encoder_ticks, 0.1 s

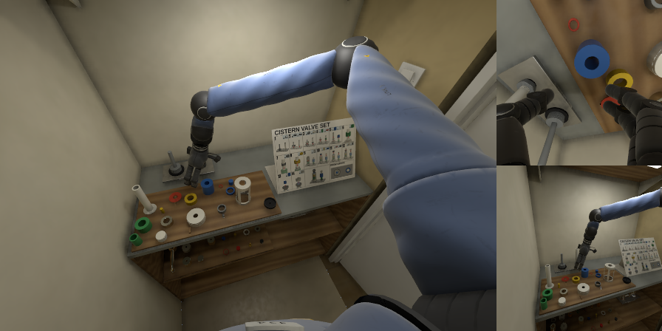R joints 98 20 -109 104 -57 -4 17, 751 96 919, 15 25 -96, -92 40 -4, 83, tips 0 -53 177, 15 52 178, -15 52 178. Torso joints 721. Camera 138 -20 1540, 70 -14 -70, -19 -98 0
3162,2272,812,3231,1394,2001,2239,83,0,-53,177,15,52,178,-15,52,178,721

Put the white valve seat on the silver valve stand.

3183,2247,807,3269,1362,2040,2160,84,0,-53,177,15,52,178,-15,53,178,720
